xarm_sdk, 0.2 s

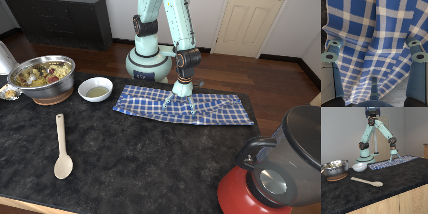R 380 262 14, 0 0 -100, 100 -8 0, 142, tips 0 -82 147, 71 41 146, -71 41 147. Camera 944 243 570, -69 -9 -72, -17 99 3
arm.set_servo_cartesian([380.4, 261.6, 14.3, 179.8, 0.1, 85.3])
arm.set_gripper_position(850)
arm.move_thumb(0.0, -81.9, 146.5)
arm.move_index(71.4, 41.2, 146.2)
arm.move_middle(-71.3, 41.3, 146.5)

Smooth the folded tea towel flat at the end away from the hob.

arm.set_servo_cartesian([380.7, 261.6, 10.4, 180.1, -0.1, 85.2])
arm.move_thumb(0.0, -80.2, 147.2)
arm.move_index(69.6, 41.2, 147.0)
arm.move_middle(-69.8, 41.0, 146.8)
